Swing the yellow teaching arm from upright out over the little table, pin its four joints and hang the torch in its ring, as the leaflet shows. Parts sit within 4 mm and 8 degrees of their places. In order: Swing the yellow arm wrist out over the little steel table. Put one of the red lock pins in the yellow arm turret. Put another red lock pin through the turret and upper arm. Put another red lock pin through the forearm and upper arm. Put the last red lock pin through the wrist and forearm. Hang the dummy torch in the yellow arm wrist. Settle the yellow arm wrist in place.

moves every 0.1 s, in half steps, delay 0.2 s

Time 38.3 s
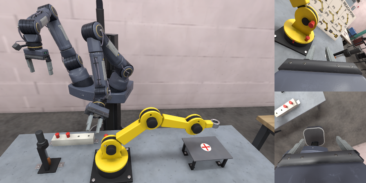C527 R370572435500600500402500520110e353497510 L453617373499549413419449473037e445514450

L460512513535516490500
L462510513534516492500
L460510515536516492500
L460512515536516490500
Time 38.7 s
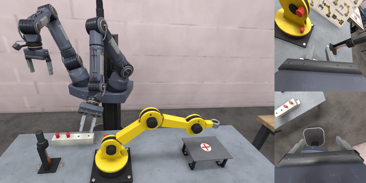C527 R370572435500600500402500520110e353497510 L446619375494567426413461471037e447510454

L460510515535516490500
L462508515535516490500
L464506516534514492500
L464508516536514492500
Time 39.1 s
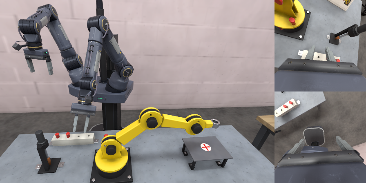C527 R370572435500600500402500520110e353497510 L436622378492585448406476474037e449509454

L464508516536516490500
L464508514535516490500
L464504514534516492500
L464504514534516492500
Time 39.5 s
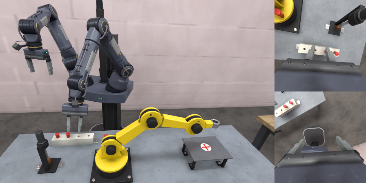C527 R370572435500600500402500520110e353497510 L429624380494595469403487479037e449511451

L466502515532514491500
L475502513523510493500
L484500510516506497500
L494500505
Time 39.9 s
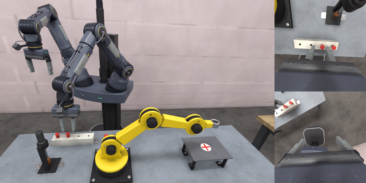C527 R370572435500600500402500520110e353497510 L421625383499600495401498489037e445519443

L497500501
hold
hold
hold
